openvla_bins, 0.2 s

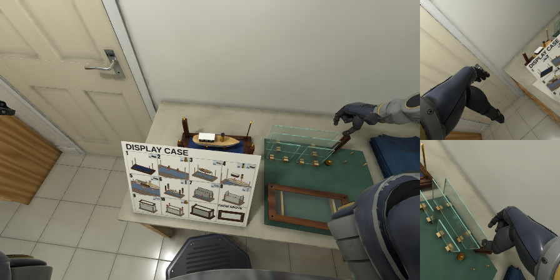R 486 -47 685, 0 57 82, -28 -79 54, 20, tips 15 22 124, 15 71 126, 7 44 74, -10 41 66, -21 39 59. L -453 -12 372, 8 38 92, -36 87 -33, 96, tips 15 12 123, 21 -106 124, 4 -106 125, -13 -107 122, -28 -104 102. Base. Head -9 56. Camera 1534, 0 -55 -83

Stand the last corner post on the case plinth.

150 135 136 131 151 164 54 128 128 128 128 128 128 128 128 128 128 128 128 128 128 128 128 128 128 128 128 128 255 128 128 128 128 128 128 128 128 128 128 128 128 128 128 128 128 128 128 128 128
